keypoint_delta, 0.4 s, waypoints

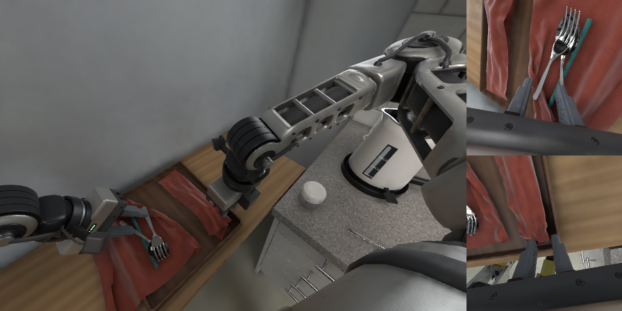R -12 370 200, -19 98 5, 70 10 71, 23. L -229 395 177, 32 88 35, -58 48 -66, 37. Base. Head -22 45. Camera 449, 0 71 71, 100 0 0

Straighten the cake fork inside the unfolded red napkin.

R500500500 L517489523451511450476531472 E500500
